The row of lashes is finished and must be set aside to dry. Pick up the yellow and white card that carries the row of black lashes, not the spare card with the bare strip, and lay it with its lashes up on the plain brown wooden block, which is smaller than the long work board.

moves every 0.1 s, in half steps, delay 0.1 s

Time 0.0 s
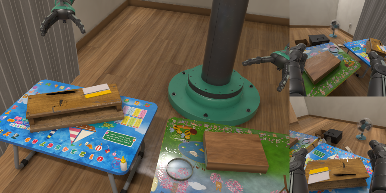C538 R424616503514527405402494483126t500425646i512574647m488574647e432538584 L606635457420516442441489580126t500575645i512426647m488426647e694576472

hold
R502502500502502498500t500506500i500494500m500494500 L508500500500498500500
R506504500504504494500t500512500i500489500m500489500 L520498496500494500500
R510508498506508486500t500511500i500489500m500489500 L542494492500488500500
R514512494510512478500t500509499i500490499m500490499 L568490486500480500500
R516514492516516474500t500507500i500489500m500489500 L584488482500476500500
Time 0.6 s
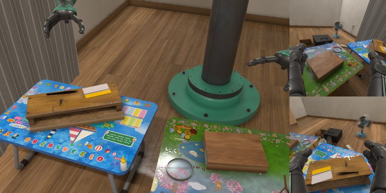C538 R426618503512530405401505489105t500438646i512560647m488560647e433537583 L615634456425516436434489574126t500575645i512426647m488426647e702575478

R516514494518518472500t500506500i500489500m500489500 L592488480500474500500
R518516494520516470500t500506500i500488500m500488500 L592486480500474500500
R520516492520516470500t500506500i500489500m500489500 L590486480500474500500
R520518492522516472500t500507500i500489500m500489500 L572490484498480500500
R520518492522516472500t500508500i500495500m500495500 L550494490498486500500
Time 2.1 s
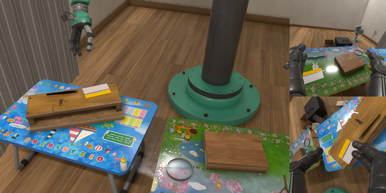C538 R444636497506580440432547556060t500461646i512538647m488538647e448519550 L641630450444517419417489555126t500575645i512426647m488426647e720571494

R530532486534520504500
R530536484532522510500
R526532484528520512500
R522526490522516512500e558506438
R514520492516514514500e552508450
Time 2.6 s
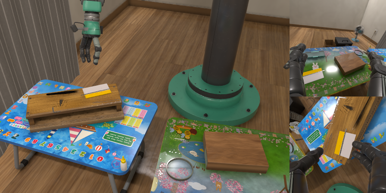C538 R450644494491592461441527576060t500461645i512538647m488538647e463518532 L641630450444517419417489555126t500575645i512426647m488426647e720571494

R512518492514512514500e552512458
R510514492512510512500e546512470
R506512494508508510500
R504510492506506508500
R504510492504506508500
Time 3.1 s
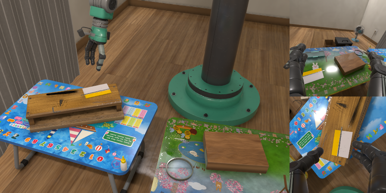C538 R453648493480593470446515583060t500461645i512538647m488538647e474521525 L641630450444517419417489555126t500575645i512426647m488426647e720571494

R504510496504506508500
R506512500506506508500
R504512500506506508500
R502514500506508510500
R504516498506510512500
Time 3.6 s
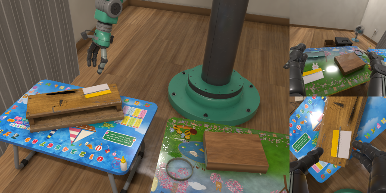C538 R455651493474593475451509586060t500461645i512538647m488538647e487525523 L641630450444517419417489555126t500575645i512426647m488426647e720571494

R504516498508510514500
R506518496508512516500
R506518494508512516500
R502520496508516520500
R502524494506518522500
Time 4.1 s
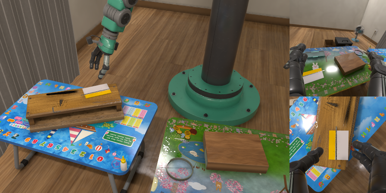C538 R456656492461591484460498592060t500461645i512538647m488538647e509536515 L641630450444517419417489555126t500575645i512426647m488426647e720571494

R498526492506516520500e590568466
R498530496504510514500e552556476
R496522496e526538488
R496512500e512520496
R500504498500500502500e506508498
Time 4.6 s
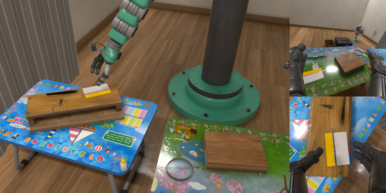C538 R455661492451587490468493594060t500461645i512538647m488538647e521547510 L641630450444517419417489555126t500575645i512426647m488426647e720571494

hold
hold
hold
R498510500
R498522500
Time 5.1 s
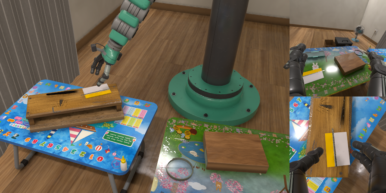C538 R455662491451586490468492594060t500461645i512538647m488538647e521548510 L641630450444517419417489555126t500575645i512426647m488426647e720571494

R498532502
R500538504500502500500
R502536504
R500526506
R502520502e488512496
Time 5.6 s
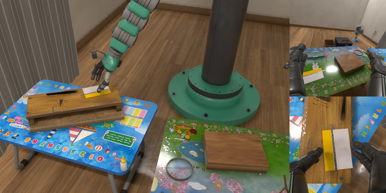C538 R454670492450586491468492595060t500461645i512538647m488538647e521555508 L641630450444517419417489555126t500575645i512426647m488426647e720571494

R500518502e484508496
R500518500e484508496
R500516498e488508496
R500508500
hold
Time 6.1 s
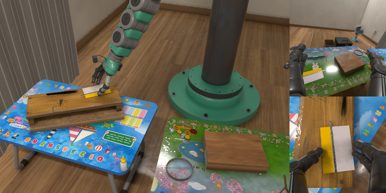C538 R454674492450586491468492595060t500461645i512538647m488538647e518559508 L641630450444517419417489555126t500575645i512426647m488426647e720571494

R500502498
hold
R500500500
hold
hold
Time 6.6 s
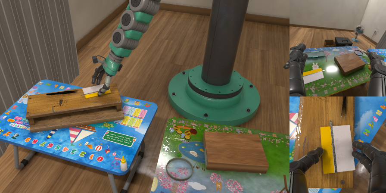C538 R454674492450586490468492595060t500461645i512538647m488538647e518559508 L641630450444517419417489555126t500575645i512426647m488426647e720571494

hold
hold
Rt500504500i500496500m500496500
Rt500505500i500495500m500495500
Rt500505500i500495500m500495500
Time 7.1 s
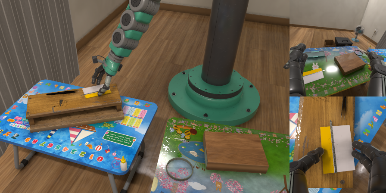C538 R454674492450586490468492595057t500463646i512537647m488537647e518559508 L641630450444517419417489555126t500575645i512426647m488426647e720571494

Rt500505500i500495500m500495500
Rt500505500i500495500m500495500
Rt500501500i500499500m500499500
Rt500505499i500497499m500495499
Rt500510498i500495499m500492499
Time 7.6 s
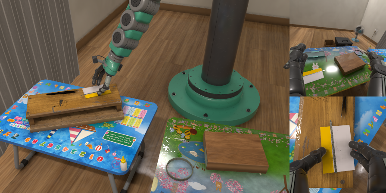C538 R455674492450586491468492595049t500466646i512530647m488535647e518559508 L641630450444517419417489555126t500575645i512426647m488426647e720571494

R500500500t500512497i500493498m500490498
R500496500
R500490500
R500480500i500499500
R500468500
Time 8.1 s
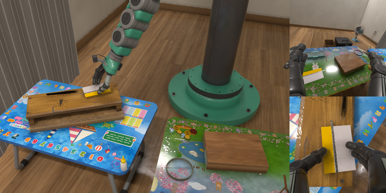C538 R455672492451586490468493595045t500469645i512524645m488537647e518556508 L641630450444517419417489555126t500575645i512426647m488426647e720571494

R498456500
R498458500
R498474500
hold
hold
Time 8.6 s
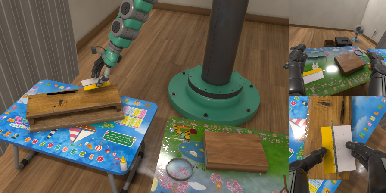C538 R454664492450586490468493595045t500469645i512524645m488537647e518549509 L641630450444517419417489555126t500575645i512426647m488426647e720571494

R510496496500498500500
R522490488500494500500
R540482478500488500500
R552478472502484500500
R550480472502484500500
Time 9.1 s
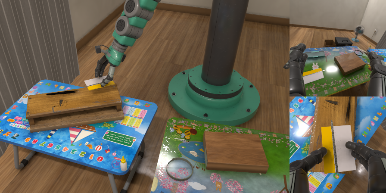C538 R462661488451586486461492592045t500469645i512524645m488537647e524545509 L641630450444517419417489555126t500575645i512426647m488426647e720571494

R538488480500488500500
R532490482500492500500
R530490484500492500500
R532490482500490500500
R532492482500490500500e516486498
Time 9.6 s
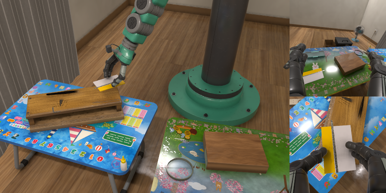C538 R471658483453586482452492588045t500469645i512524645m488537647e532542509 L641630450444517419417489555126t500575645i512426647m488426647e720571494

R534492480500490500500e510484494
R538492478500490500500e510482494
R540490474500488500500e512482494
R538492476500488500500e512484494
R544492474500486500500e518486494
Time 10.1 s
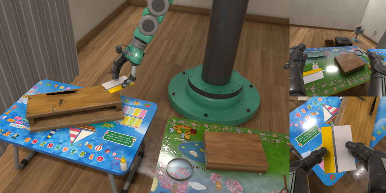C538 R481656477454586478444492583045t500469645i512524645m488537647e536538508 L641630450444517419417489555126t500575645i512426647m488426647e720571494

R566490464500482498500e530484492
R586490454500476498500e532478484
R592494450500474500500e524478474
R592496448500474500500e514478464
R592494444500474498500e518482460
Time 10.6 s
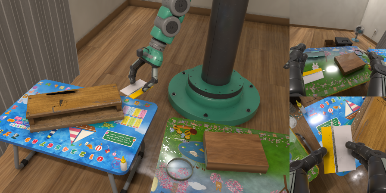C538 R502653465460586469428492569045t500469645i512524645m488537647e542533502 L641630450444517419417489555126t500575645i512426647m488426647e720571494

R592496448500472498500e536490468
R590500448500472500500
R590502448500474500500
R590504448500474498500
R592508448500474498500
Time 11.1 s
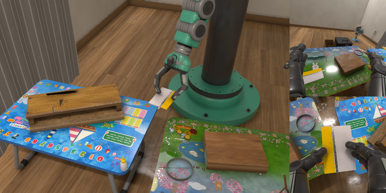C538 R527654451469586460414492550045t500469645i512524645m488537647e556533495 L641630450444517419417489555126t500575645i512426647m488426647e720571494

R592510448500474500500
R592514448500472500500
R592516448500472498500
R590520448498472498500e560532494
R588528448498472500500e560542498
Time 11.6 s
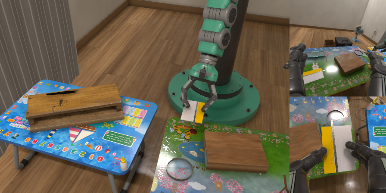C538 R552658437480587454404492527044t500469645i512524645m488537647e573539492 L641630450444517419417489555126t500575645i512426647m488426647e720571494

R584536452500474500500
R576534454498478498500
R560534466498482500500
R540524476498486500500
R524516484
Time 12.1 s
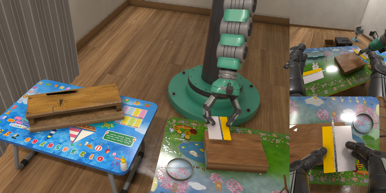C538 R569666428489587451401492509044t500469645i512524645m488537647e585552494 L641630450444517419417489555126t500575645i512426647m488426647e720571494

R508506490 L500500500
R504502496500498500500
hold
R500500498
hold
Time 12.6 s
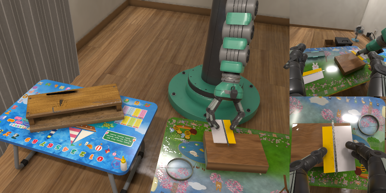C538 R570667427489587451401492507044t500469645i512524645m488537647e585554494 L641630450444517419417489555126t500575645i512426647m488426647e720571494

hold
hold
R502512498500498500500
R502524496500494500500
R502534496498492500500
R502538494498492498500
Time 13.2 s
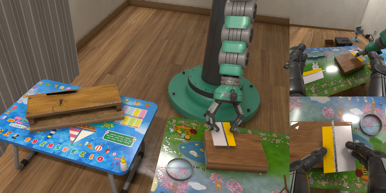C538 R570672426491586450400492504044t500469645i512524645m488537647e582557492 L641630450444517419417489555126t500575645i512426647m488426647e720571494

R504540496500492498500
R504536498500494498500
R504530498500496498500e484528498
R502520498e478516494 L500500500
R500512498500498500500e476506490
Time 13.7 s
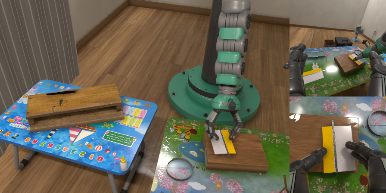C538 R571680426494586450400493500044t500469645i512524645m488537647e578565492 L641630450444517419417489555126t500575645i512426647m488426647e720571494

R500506498e480504492
R500504496e488502496
Re494502498
hold
hold
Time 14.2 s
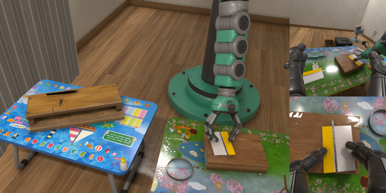C538 R571681426494586450400492499044t500469645i512524645m488537647e575565491 L641630450444517419417489555126t500575645i512426647m488426647e720571494

Rt500508498i500501500m500488498e496500498
R500502500t500501500i500507501m500494499e494500498
Rt500488501i500520502m500507500e494502498
R502500500t500478501i500527502m500515500
R502490500t500479500i500522500m500516500
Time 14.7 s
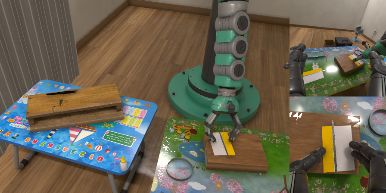C538 R571681426494586450400492499066t500458646i512541647m488542647e575565490 L641630450444517419417489555126t500575645i512426647m488426647e720571494

R502478500
R500464502
R500454510
R496432520
R496414530
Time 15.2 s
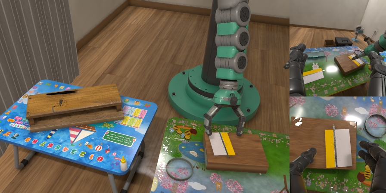C538 R571670427494586449400492499090t500446645i512553646m488552647e569552488 L641630450444517419417489555126t500575645i512426647m488426647e720571494

R496414546
R494420550
R494438540
R496464528
R500482512
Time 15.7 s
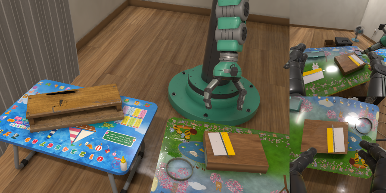C538 R570652437494586449400492499090t500446645i512553646m488552647e568532493 L641630450444517419417489555126t500575645i512426647m488426647e720571494

R500496506
hold
hold
hold
hold
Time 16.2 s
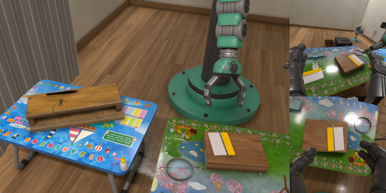C538 R570651438494586450400493499090t500446645i512553646m488552647e568531493 L641630450444517419417489555126t500575645i512426647m488426647e720571494

hold
hold
hold
hold
hold
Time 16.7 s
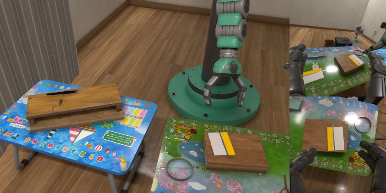C538 R570651438494586450400493499090t500446645i512553646m488552647e568531493 L641630450444517419417489555126t500575645i512426647m488426647e720571494

hold
hold
hold
hold
hold
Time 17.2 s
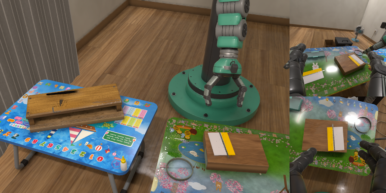C538 R570651438494586450400493499090t500446645i512553646m488552647e568531493 L641630450444517419417489555126t500575645i512426647m488426647e720571494

done
